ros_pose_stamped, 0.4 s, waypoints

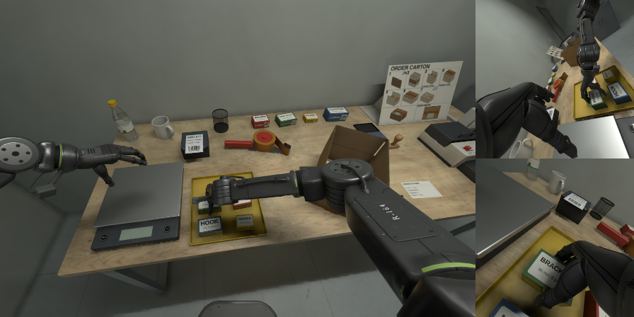R 463 107 913, -18 23 -96, 97 19 -14, 67, tips 13 -1 105, 17 79 105, 3 79 105, -11 80 102, -23 80 90. L 439 302 1131, 15 -21 -97, -56 79 -26, 81, tips 12 10 103, 18 -89 104, 3 -90 105, -10 -90 102, -23 -88 86. Base. Head 0 49. Camera 132 3 1540, 66 0 -75, 0 -100 0
right_pose: {position: {x: 0.4633, y: 0.1065, z: 0.9126}, orientation: {x: -0.634, y: -0.758, z: -0.031, w: 0.146}}
right_gripper: {position: 0.0670}
right_thumb: {thumb_x: 0.0130, thumb_y: -0.0008, thumb_z: 0.1046}
right_index: {index_x: 0.0174, index_y: 0.0790, index_z: 0.1055}
right_middle: {middle_x: 0.0033, middle_y: 0.0788, middle_z: 0.1052}
right_ring: {ring_x: -0.0107, ring_y: 0.0798, ring_z: 0.1025}
right_little: {little_x: -0.0230, little_y: 0.0803, little_z: 0.0897}
left_pose: {position: {x: 0.4389, y: 0.3019, z: 1.1312}, orientation: {x: -0.299, y: 0.945, z: -0.125, w: 0.039}}
left_gripper: {position: 0.0806}
left_thumb: {thumb_x: 0.0125, thumb_y: 0.0103, thumb_z: 0.1033}
left_index: {index_x: 0.0178, index_y: -0.0890, index_z: 0.1043}
left_middle: {middle_x: 0.0034, middle_y: -0.0898, middle_z: 0.1051}
left_ring: {ring_x: -0.0102, ring_y: -0.0904, ring_z: 0.1017}
left_little: {little_x: -0.0233, little_y: -0.0879, little_z: 0.0856}
base: {forward: 0.0000, left: 0.0000, turn_left: 0.000}
head: {pan: 0.000, tilt: 0.849}

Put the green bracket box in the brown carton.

right_pose: {position: {x: 0.4634, y: 0.1060, z: 0.9128}, orientation: {x: -0.634, y: -0.758, z: -0.031, w: 0.146}}
right_gripper: {position: 0.0584}
right_thumb: {thumb_x: 0.0130, thumb_y: 0.0032, thumb_z: 0.1046}
right_index: {index_x: 0.0174, index_y: 0.0750, index_z: 0.1055}
right_middle: {middle_x: 0.0033, middle_y: 0.0737, middle_z: 0.1052}
right_ring: {ring_x: -0.0107, ring_y: 0.0758, ring_z: 0.1024}
right_little: {little_x: -0.0230, little_y: 0.0763, little_z: 0.0917}
left_pose: {position: {x: 0.4390, y: 0.3020, z: 1.1311}, orientation: {x: -0.299, y: 0.945, z: -0.125, w: 0.039}}
left_thumb: {thumb_x: 0.0125, thumb_y: 0.0104, thumb_z: 0.1034}
left_index: {index_x: 0.0178, index_y: -0.0892, index_z: 0.1045}
left_middle: {middle_x: 0.0035, middle_y: -0.0902, middle_z: 0.1051}
left_ring: {ring_x: -0.0102, ring_y: -0.0897, ring_z: 0.1027}
left_little: {little_x: -0.0237, little_y: -0.0880, little_z: 0.0859}
head: {pan: -0.002, tilt: 0.849}
